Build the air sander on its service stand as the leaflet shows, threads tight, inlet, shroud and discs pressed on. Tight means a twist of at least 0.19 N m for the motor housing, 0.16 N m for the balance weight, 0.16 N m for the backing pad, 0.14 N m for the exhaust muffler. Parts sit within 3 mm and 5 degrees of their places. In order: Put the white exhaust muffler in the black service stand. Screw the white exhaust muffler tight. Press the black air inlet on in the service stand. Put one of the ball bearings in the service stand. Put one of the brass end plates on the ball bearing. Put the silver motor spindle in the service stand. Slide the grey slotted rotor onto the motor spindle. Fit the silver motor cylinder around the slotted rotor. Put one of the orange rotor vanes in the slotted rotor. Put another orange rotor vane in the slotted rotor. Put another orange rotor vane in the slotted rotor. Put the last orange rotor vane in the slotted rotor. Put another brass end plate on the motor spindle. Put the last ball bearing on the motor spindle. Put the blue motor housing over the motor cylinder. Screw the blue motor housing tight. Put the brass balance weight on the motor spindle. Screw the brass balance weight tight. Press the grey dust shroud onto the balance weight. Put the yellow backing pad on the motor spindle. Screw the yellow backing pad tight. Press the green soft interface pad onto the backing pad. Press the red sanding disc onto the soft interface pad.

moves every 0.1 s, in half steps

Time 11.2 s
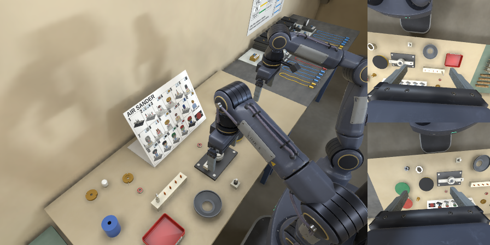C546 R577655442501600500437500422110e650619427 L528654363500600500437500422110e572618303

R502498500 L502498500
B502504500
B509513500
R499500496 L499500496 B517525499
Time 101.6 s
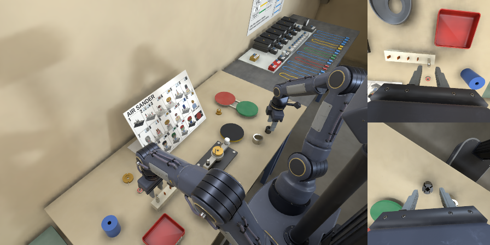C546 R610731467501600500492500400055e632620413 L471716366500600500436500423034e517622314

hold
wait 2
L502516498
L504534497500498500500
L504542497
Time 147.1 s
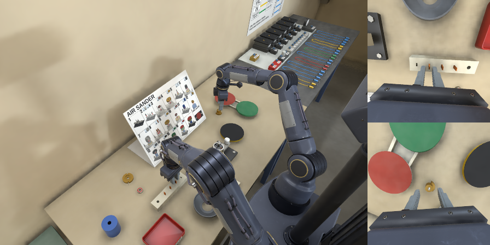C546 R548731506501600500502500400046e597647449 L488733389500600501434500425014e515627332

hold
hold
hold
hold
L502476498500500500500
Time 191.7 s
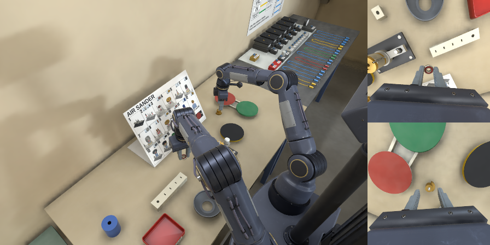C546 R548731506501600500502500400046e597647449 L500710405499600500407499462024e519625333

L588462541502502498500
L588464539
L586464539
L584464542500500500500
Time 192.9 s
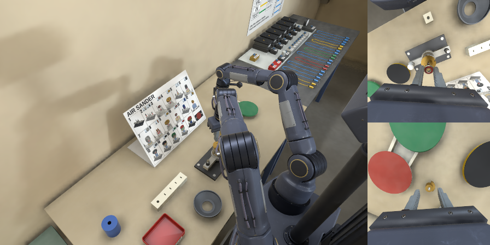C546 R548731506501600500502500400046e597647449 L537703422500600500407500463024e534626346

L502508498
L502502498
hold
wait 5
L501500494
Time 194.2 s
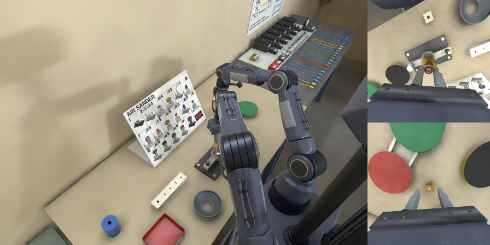C546 R548731506501600500502500400046e597647449 L537706422500600500407500463024e534626346

L501510496
L499510496
L500510498
L502510498
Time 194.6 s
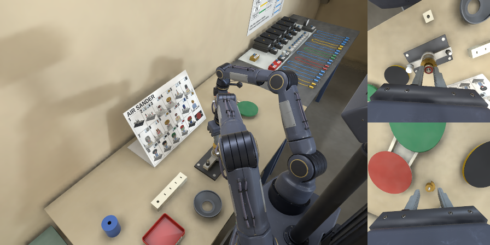C546 R548731506501600500502500400046e597647449 L537709422500600500407500463024e533626347

L502510498
L502510498
L502512498
L502512498
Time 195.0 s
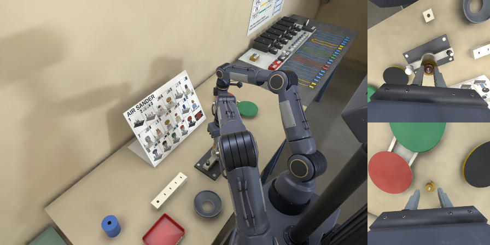C546 R548731506501600500502500400046e597647449 L537711422500600500407500463024e533627348

L500510498
L500510498
L500510498
L500508498
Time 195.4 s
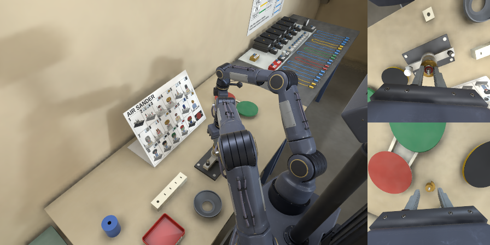C546 R548731506501600500502500400046e597647449 L537713422500600500407500463024e533627348

L500508498
L502498498
hold
hold
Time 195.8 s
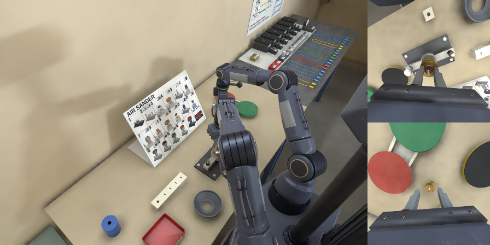C546 R548731506501600500502500400046e597647449 L537713422500600500407500463024e533627348

hold
hold
hold
L499498496500500500515
L499498496500500500509
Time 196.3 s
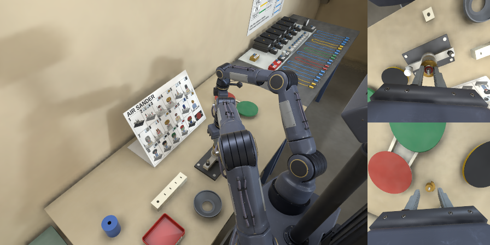C546 R548731506501600500502500400046e597647449 L537713422500600500407500463024e533627348

hold
hold
hold
hold
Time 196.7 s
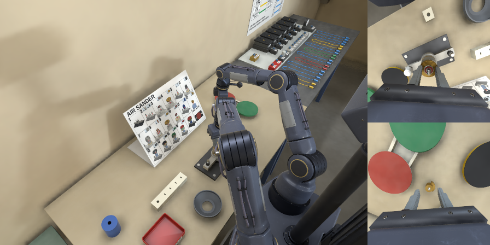C546 R548731506501600500502500400046e597647449 L537713422500600500407500463033e533627348

L502488498
L502462498
L494438491
L479428478500500500505
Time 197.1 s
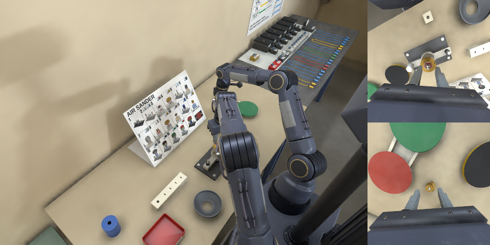C546 R548731506501600500502500400046e597647449 L536704421500600500407500463033e534626346

L459440461500498500506
L438468447500496500500
L423492436500496500510
L419502433500496500500
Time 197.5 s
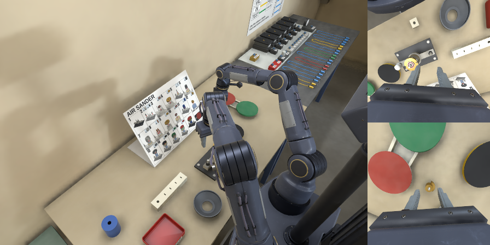C546 R548731506501600500502500400046e597647449 L522699410500600500408500461043e529622335

L417502434500494500504
L415502434500494500500
L415502436500496500504
L418504437500496500500
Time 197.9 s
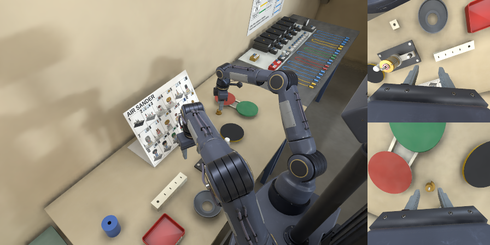C546 R548731506501600500502500400046e597647449 L504699397500600501409501458051e524620324

L420506437498494500504
L417506434
L417504434500496502504
L412502432500494502500
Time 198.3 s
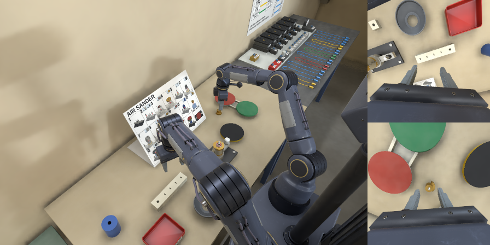C546 R548731506501600500502500400046e597647449 L485701383500600501411500454059e520620316

L415502434500494500504
L415502434500496500500
L417500434500496500504
L414496430500494500500
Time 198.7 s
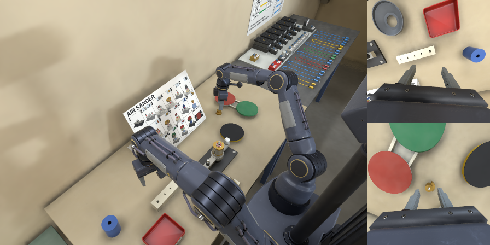C546 R548731506501600500502500400046e597647449 L467701369500600501413501451067e516622312

L415496434500494502504
L417502434
L417504435498496500504
L417504435500494500500
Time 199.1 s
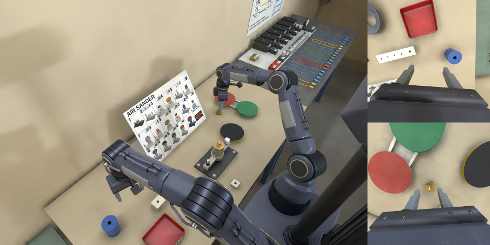C546 R548731506501600500502500400046e597647449 L448701355500600500415500448075e511625310

L420506437500494500504
L417508434
L426522440500496502500
L445544452
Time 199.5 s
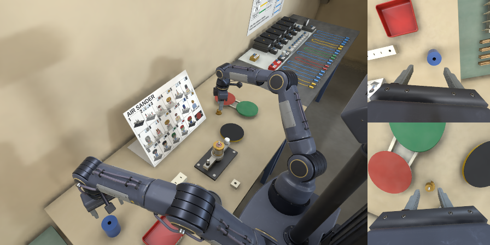C546 R548731506501600500502500400046e597647449 L433704344500600500416501446079e502630311

L468560472
L490566492
L502558502500500500504
L502542502
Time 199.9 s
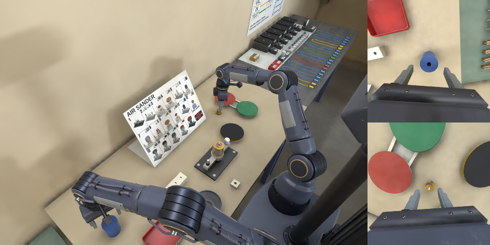C546 R548731506501600500502500400046e597647449 L429718341501600500416501445079e497634312

L502524502
L502510502
L502502500500500502504
hold
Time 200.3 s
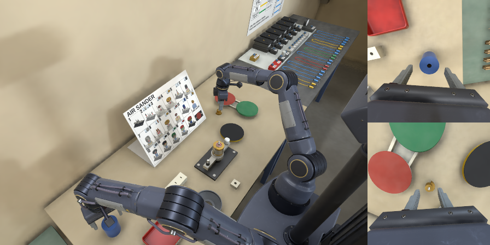C546 R548731506501600500502500400046e597647449 L429721341500600500416500445083e496635312

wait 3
L502498500500500500503
hold
hold
L502498498500500500494
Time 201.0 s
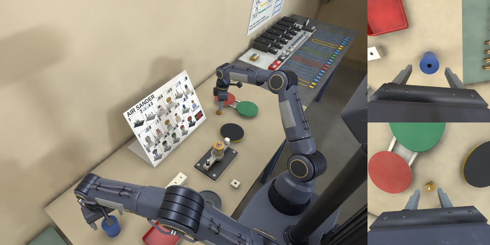C546 R548731506501600500502500400046e597647449 L429721341500600500416500445086e497635312

hold
hold
L499514496500500500504
L499530494
L501540496
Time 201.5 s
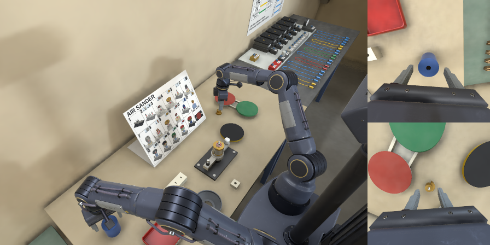C546 R548731506501600500502500400046e597647449 L428725340500600500416500445080e495636312

L502538498
L502532498
L502522500
L502512500
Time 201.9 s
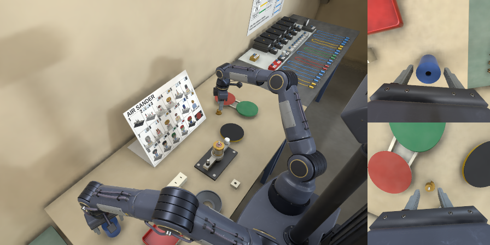C546 R548731506501600500502500400046e597647449 L428732340500600500416500445080e493638313

hold
hold
L502498500500500500466
hold
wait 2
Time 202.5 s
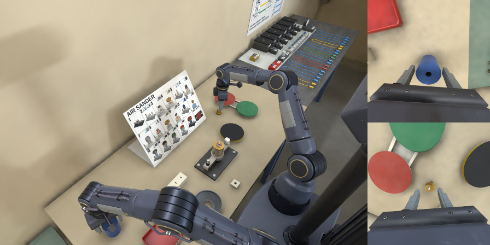C546 R548731506501600500502500400046e597647449 L428732341500600500417500445065e493638313

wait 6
L502498500
hold
hold
L502472500
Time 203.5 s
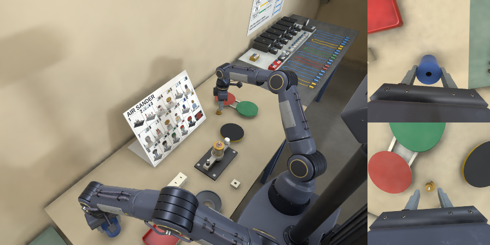C546 R548731506501600500502500400046e597647449 L429732341500600500417500445058e493638313

L507446503
L528438519
L550448537
L568460551
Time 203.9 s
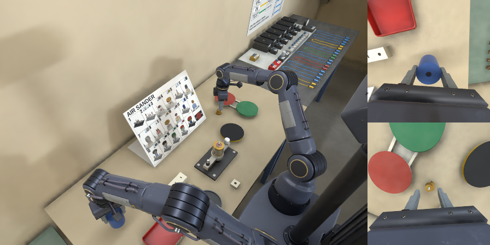C546 R548731506501600500502500400046e597647449 L436720346500600500417500445058e499633312

L578470559
L584474562
L586474562
L589472563
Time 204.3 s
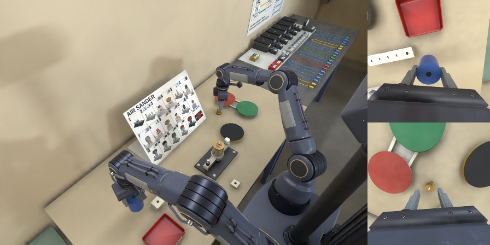C546 R548731506501600500502500400046e597647449 L454714360500600500417500445058e508626313

L589470565
L589468565
L587470564
L584470562
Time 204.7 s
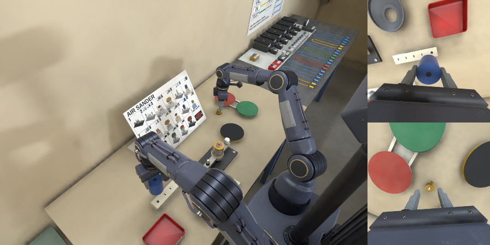C546 R548731506501600500502500400046e597647449 L473708374500600500417500445058e516622314

L585472564
L580474561
L582476561
L584476560
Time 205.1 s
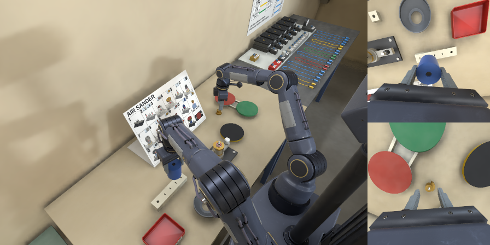C546 R548731506501600500502500400046e597647449 L490703387500600500417500445058e520621318

L584476558
L584474560
L582472561
L582470563
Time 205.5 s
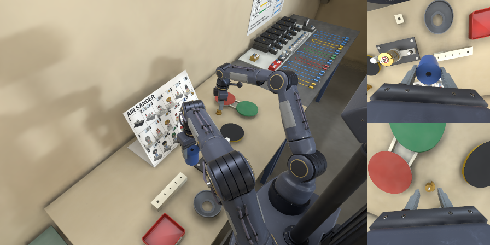C546 R548731506501600500502500400046e597647449 L508697401500600500417500445058e525620325

L586468562
L586470560
L584472558500502500500e535508552
L579476557
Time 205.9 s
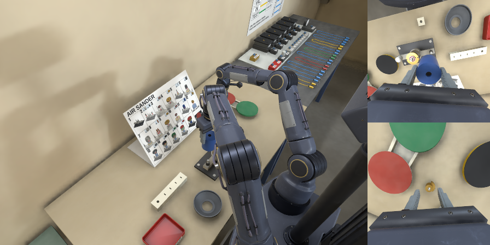C546 R548731506501600500502500400046e597647449 L527691414500600500416500446058e531621335

L579480557
L558502543
L534524528
L512536510
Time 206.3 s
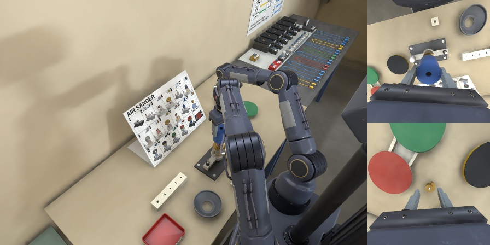C546 R548731506501600500502500400046e597647449 L537692423500600499416499446058e537624345

L504538499
L501532496
L499522496
L499510496
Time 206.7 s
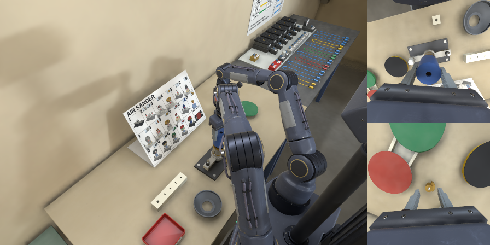C546 R548731506501600500502500400046e597647449 L538700423500600500416500446058e536625346

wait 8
L499498496
hold
hold
hold
L499500496
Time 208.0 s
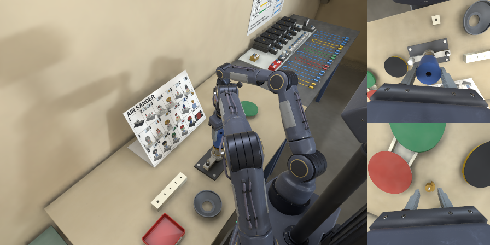C546 R548731506501600500502500400046e597647449 L537700423500600500416500446058e536625346

L497500495
L495502495
L495506495
L497508496
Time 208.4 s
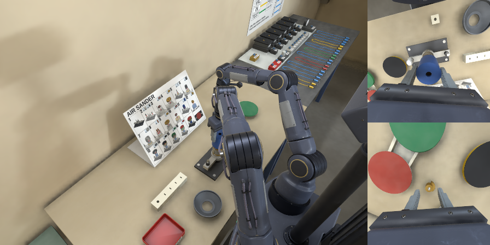C546 R548731506501600500502500400046e597647449 L536701422500600500416500446058e536625345

L499508496
L501508496
L501508496
L502510498
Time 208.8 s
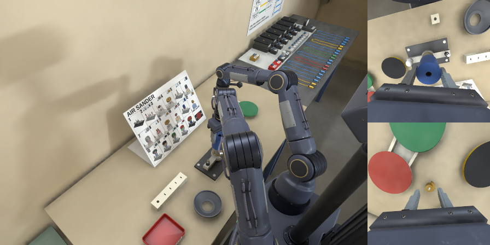C546 R548731506501600500502500400046e597647449 L536703422500600500416500446058e535625346

L502510500
L500498498
hold
hold
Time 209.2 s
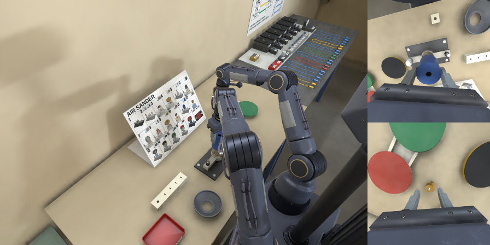C546 R548731506501600500502500400046e597647449 L536703422500600500416500446058e535625346

hold
L502498498
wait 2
L504500499502494500500
L506502499502488500500
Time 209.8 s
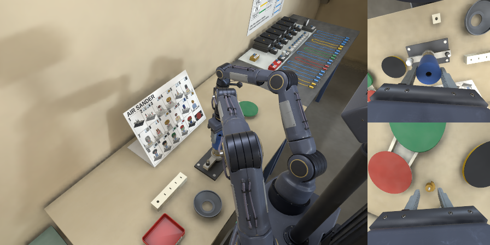C546 R548731506501600500502500400046e597647449 L537703422500600500418500443058e536625346

L506504499500486500500
L504504499500486500500
L502502500500488500500
L500502500502488500500
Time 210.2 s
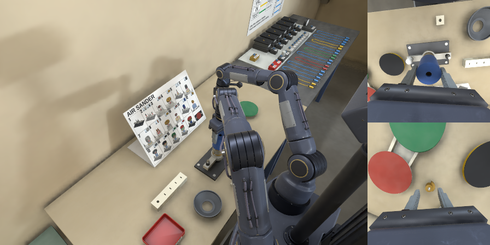C546 R548731506501600500502500400046e597647449 L537703423500600499424499436058e537625347

L500502498502486500500
L499502496502486500500
L499502496502486500500
L501500496502488500500
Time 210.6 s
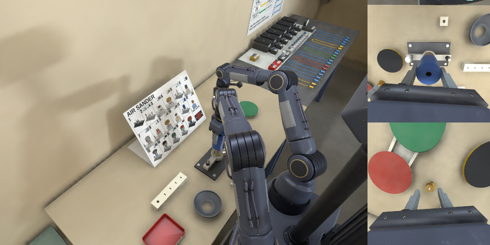C546 R548731506501600500502500400046e597647449 L537703423500600500431500428058e537625346

L503498495500492500500
L504500497
L500502498
L500502498
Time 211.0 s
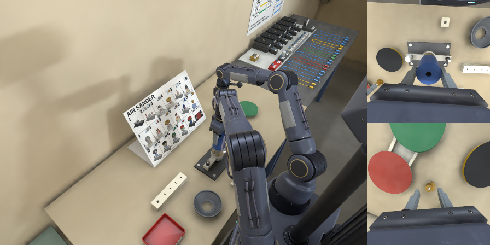C546 R548731506501600500502500400046e597647449 L537704423500600500432500426058e538625346

hold
hold
hold
L500502498
L500506498
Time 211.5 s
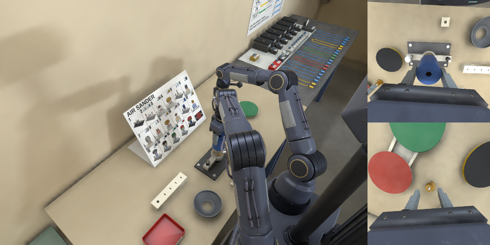C546 R548731506501600500502500400046e597647449 L537705423500600500432500426058e538625347

L500508498
L502510498502500500500
L500498498
hold
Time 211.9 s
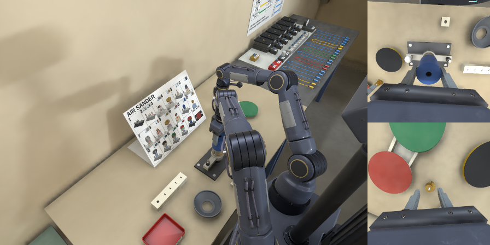C546 R548731506501600500502500400046e597647449 L537705423500600500432500426058e538625347

hold
L502498498500500500500
hold
hold
L501500496
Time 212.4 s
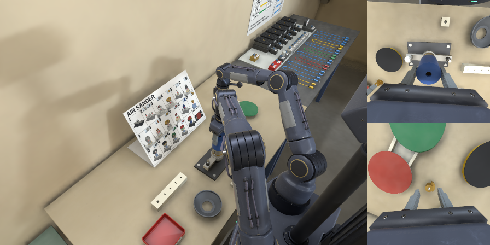C546 R548731506501600500502500400046e597647449 L537705423500600500432500426058e538625347

hold
L501502496
L501504494
hold
L501502494
L501502496
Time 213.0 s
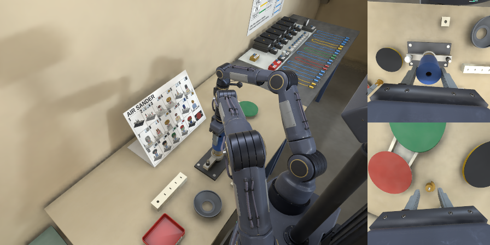C546 R548731506501600500502500400046e597647449 L537705423500600500432500426058e538625346

L502502498
hold
L500502498
hold
L497502496
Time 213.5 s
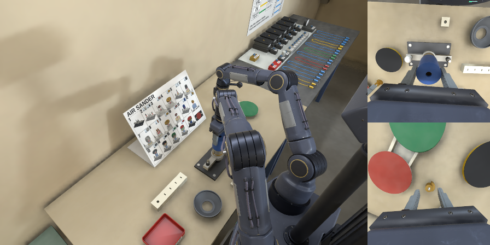C546 R548731506501600500502500400046e597647449 L537705423500600500432500426058e538625347

hold
L499502496
hold
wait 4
L497502496
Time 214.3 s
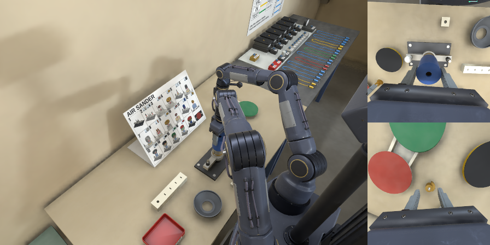C546 R548731506501600500502500400046e597647449 L537705423500600500432500426058e538625347

hold
L499504494
L501502494
L501502496
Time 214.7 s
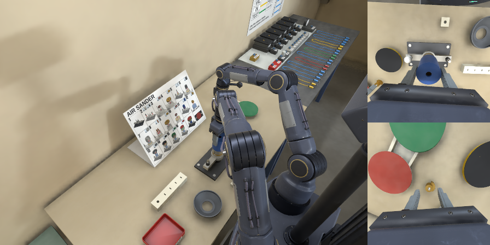C546 R548731506501600500502500400046e597647449 L537705422500600500432500426058e537625346

hold
L500498500
L500500500
L498502498
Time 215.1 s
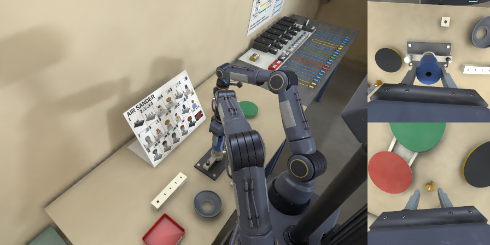C546 R548731506501600500502500400046e597647449 L537706422500600500432500426058e537625347

L498504498502500500500
L499504496
hold
hold
L502498498
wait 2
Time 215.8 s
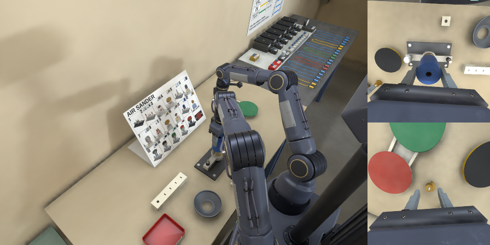C546 R548731506501600500502500400046e597647449 L537707423500600500432501426058e537625347

L502500498
L500504498
L500508498
L501510496
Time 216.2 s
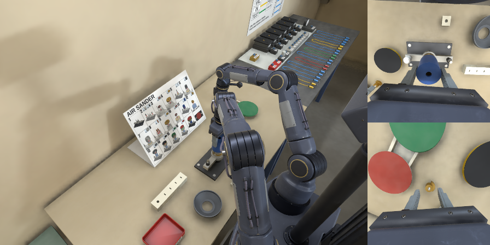C546 R548731506501600500502500400046e597647449 L537708423500600500432500426058e537626347

L501510496
L499508496
L500508498
L500508498
